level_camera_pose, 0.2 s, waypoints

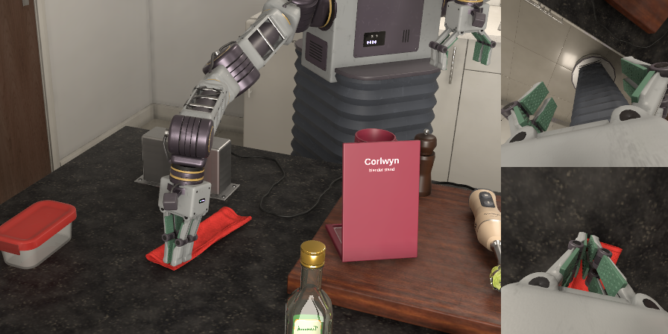R -124 732 1208, -11 98 -15, -83 0 56, 5. L 506 491 1686, 0 100 0, -92 0 -39, 112. Camera 761, 1 41 91, 100 -2 0
R469683552489598485417500556005 L626623671500600500408500461112

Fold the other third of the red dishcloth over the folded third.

R469681552489598484417500556012
